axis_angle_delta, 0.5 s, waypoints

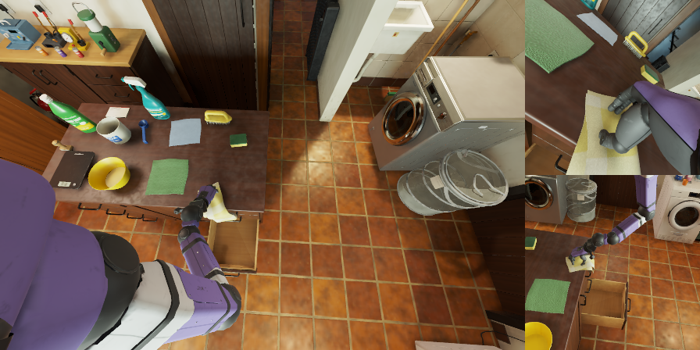R -88 258 605, 0 1 -100, 0 100 1, 40, tips 16 20 121, 21 74 123, 4 78 123, -12 74 120, -28 75 107. Base. Camera 197 56 1476, -2 36 -93, 100 6 0

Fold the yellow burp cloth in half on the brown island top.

position: 0.0 0.0 -0.2; rotation: 0.78 -0.50 0.39 0.3; gripper: 3.7; thumb: -0.1 0.1 0.0; index: 0.0 -0.1 0.0; middle: 0.0 -0.3 0.0; ring: 0.0 -0.6 0.0; little: 0.0 -0.4 0.0
base: 0.0 0.0 0.0
